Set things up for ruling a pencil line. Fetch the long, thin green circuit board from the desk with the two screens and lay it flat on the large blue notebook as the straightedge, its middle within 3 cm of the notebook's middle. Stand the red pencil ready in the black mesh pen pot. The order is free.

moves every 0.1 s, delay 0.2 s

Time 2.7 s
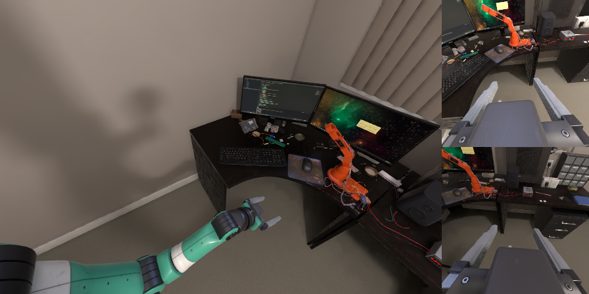C548 R601654228573554543551500414080e505634172 L551660314573554543551500414080e454635257 E560547

hold
E507510
E524534
E545562
E558581
E556577
E539553
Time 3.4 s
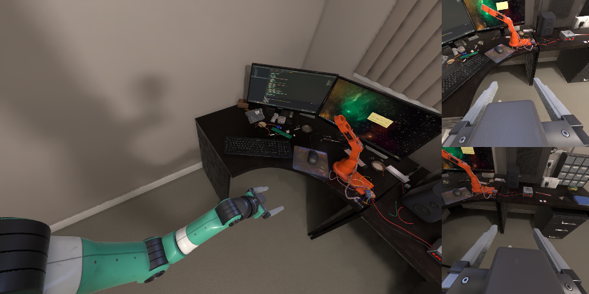C550 R602650227574554540548500412080e504631173 L554657314574554540548500412080e455631260 E565555

hold
hold
hold
hold
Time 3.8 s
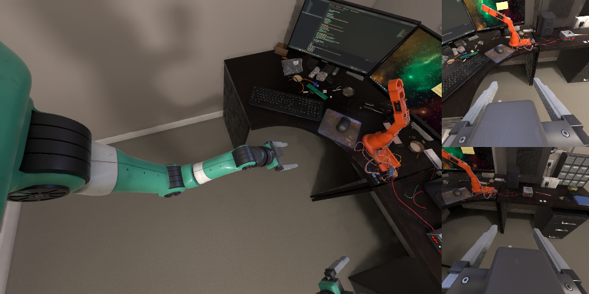C567 R597645212581554523527500404080e490625182 L570652308581554523527500404080e461626277 E575568

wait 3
L502500498499501499500
L505499494498502498500
L511499487496504495500
L517497480494505492500
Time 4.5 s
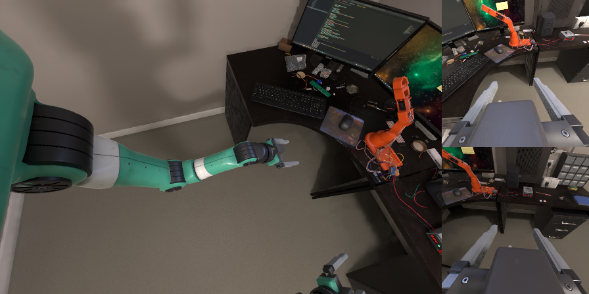C568 R597645211581554522526500403080e489625182 L571651307582554521525499403080e462625279 E575568

L523496472491507489500
L527493468489507485500
L530490466486507482500
L531486467483504480500
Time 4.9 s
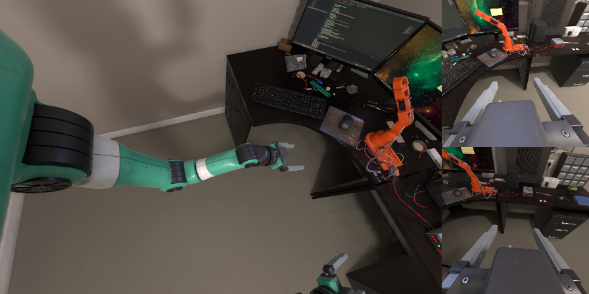C568 R597645211581554522526500403080e489625182 L577650300588547512519490402080e464625278 E575568

L530484473480501478500
L527484483478495477500
L522488497476489477500
L515495515475481479500
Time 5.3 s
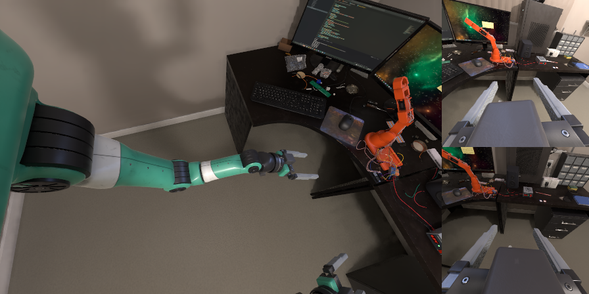C568 R597645211581554522526500403080e489625182 L585647292595531503512472405080e466624278 E575568

L504506536475472482500
L490520558476463487500
L471534581478454493500
L446548603480445500500
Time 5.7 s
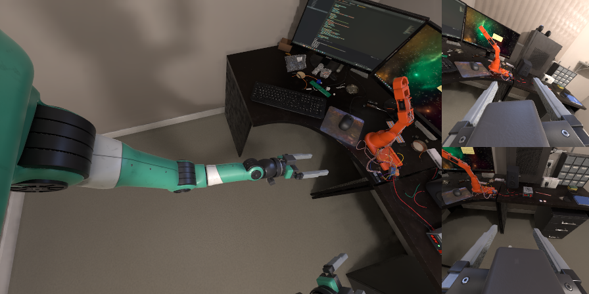C568 R597645211581554522526500403080e489625182 L590646298597510520522442421080e471622277 E575568

L416557621482438506500
L382561634483431512500
L348559637482427516500
L320556627478425518500
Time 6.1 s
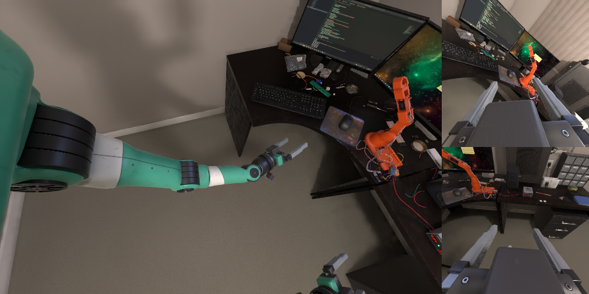C568 R597645211581554522526500403080e489625182 L571660331571519568558430458080e473621278 E575568

L306551601474428518500
L307548567470434516500
L321545532466442513500
L342542502463450509500
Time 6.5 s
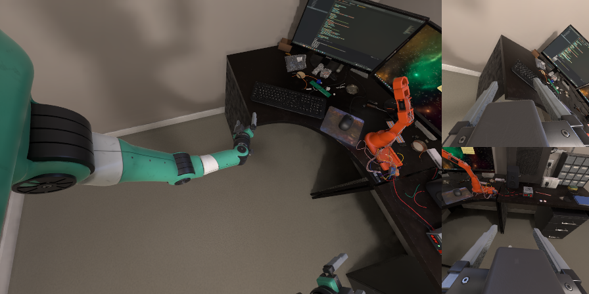C568 R597645211581554522526500403080e489625182 L517676366504546589576441527080e465624285 E575568

L367537480462458505500
L393532465463466501500
L416526457465472497500
L437520455469478494500
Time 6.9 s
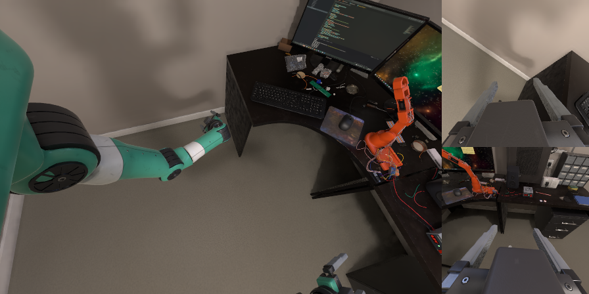C568 R597645211581554522526500403080e489625182 L473688364464574557555467577080e455626288 E575568

L454513458473483493500
L467509463478488492500
L478505471483491493500
L486503479487494494500
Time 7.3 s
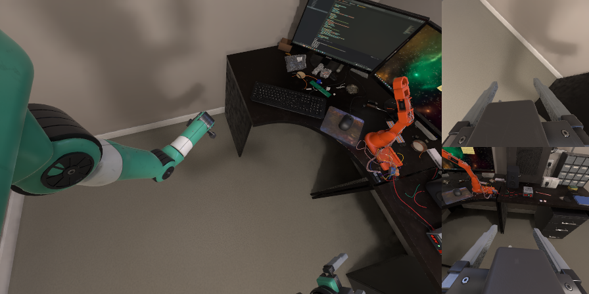C568 R597645211581554522526500403080e489625182 L456693351461589524536491593080e449627287 E575568

L492501487
hold
hold
hold
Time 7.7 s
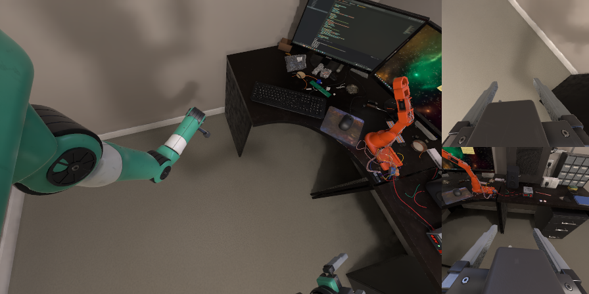C568 R597645211581554522526500403080e489625182 L453694346464593512531500595080e447628286 E575568

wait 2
L500500500 B504503498
B509507495
B515512491
B521515488
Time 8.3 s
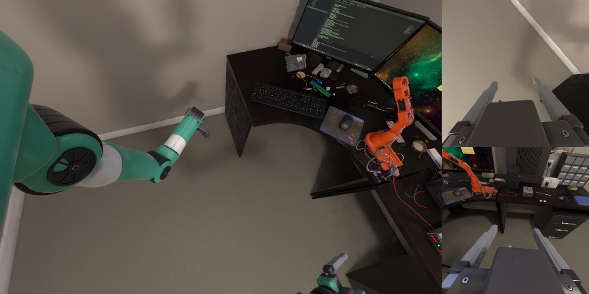C568 R597645211581554522526500403080e490625184 L453694346464593512532500595080e448628288 E575568

B526519485
B532523482
B536527479
B541531477
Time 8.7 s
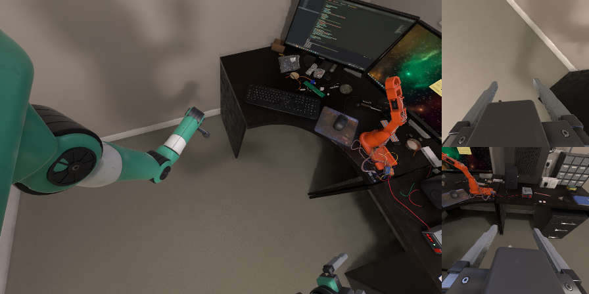C569 R598647209582554521524500403080e491627183 L456697345465593512533500594080e451630288 E575568

B546534475
B550536472
B554538470
B556540468
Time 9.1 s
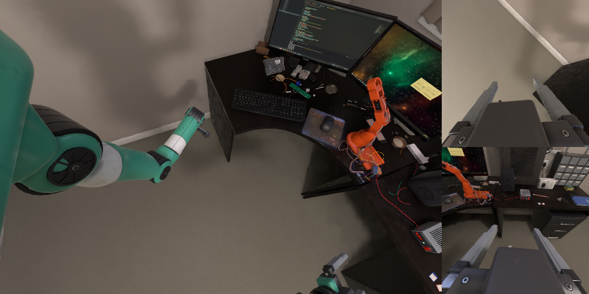C569 R601646209582554520524500403080e495627185 L460696347465593513533500594080e456629290 E575568

B559543467
B561544465
B564546464
B565546464
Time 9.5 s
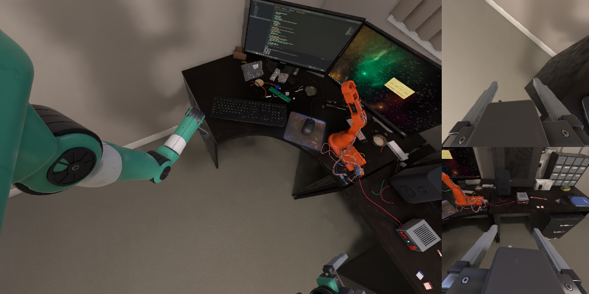C568 R601646211582554520523500403080e495627188 L461696350465593513534500594080e457629294 E575568

B565547464
B565546464
B565546463
B564545464
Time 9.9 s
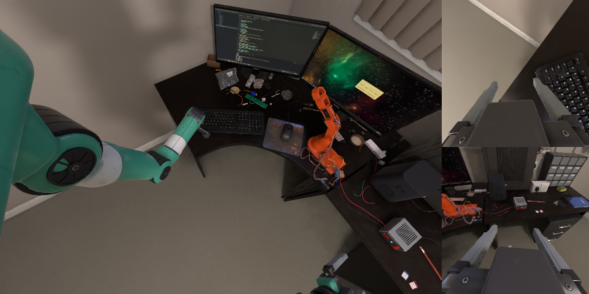C568 R600643215582554520523500403080e494623192 L460692353465593513534500594080e456626297 E575568

B562545465
B560544466
B558542467
B555539469
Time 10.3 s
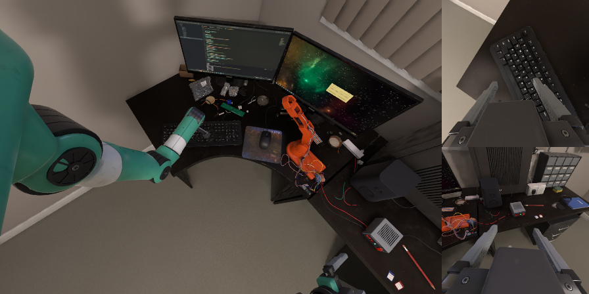C568 R602645213582554520524500403080e496626189 L460695350465593513533500594080e457628294 E575568

B551537472
B547534474
B543532476
B538528478
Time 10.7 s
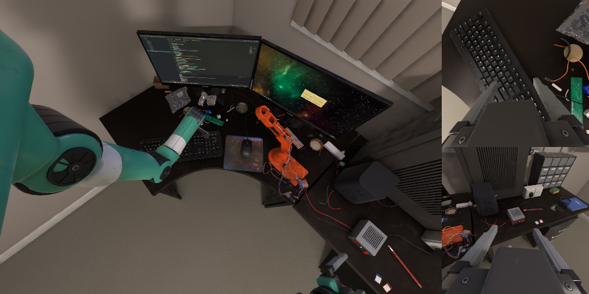C568 R599649210582554520524500403080e492629186 L458699347465593513533500594080e453632291 E575568

B533525481
B528521484
B523517487
B518513490
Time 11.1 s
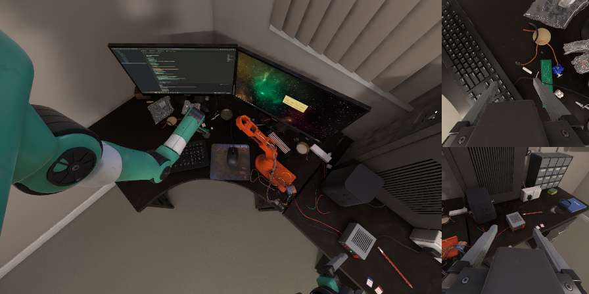C568 R598646211582554521524500403080e490626185 L456695347465593512533500595080e450629289 E575568

B512509493
hold
hold
hold
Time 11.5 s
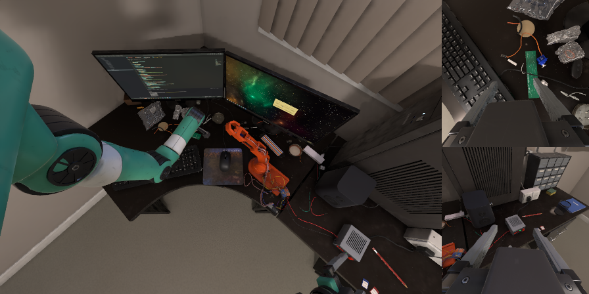C567 R595646212581554522526500403080e488626183 L451695347464593512531500595080e446629287 E575568

hold
hold
hold
L499503503500502500489
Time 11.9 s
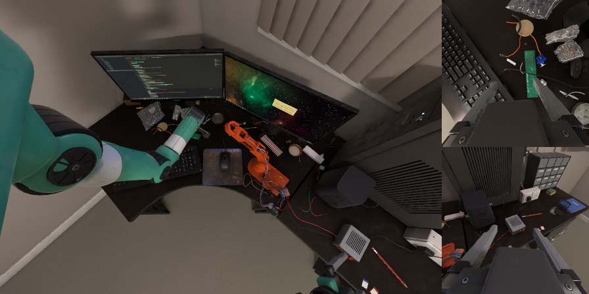C567 R595646212581554522526500403080e488626183 L451695346464593512531500595080e445629287 E575568

L498506507500504500477
L496512514500508500500
L494517520500511500483
L493521525500514500500
L493523528500516500496
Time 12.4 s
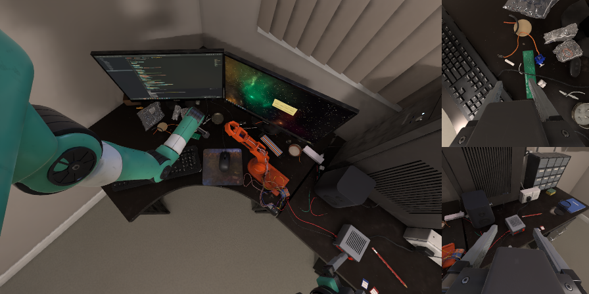C567 R595646212581554522526500403080e488626183 L450697348465593513535500594050e445628288 E575568

L493524528500516500500
L493522527500516500500
L494518521501513500500
L496513516501510500500
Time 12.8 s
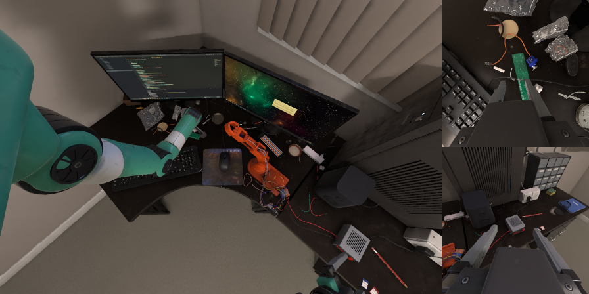C568 R597642210582554522526500403080e489622182 L450701355467593518550501587042e448623293 E575568

L498508509
L499505505
hold
L500501501
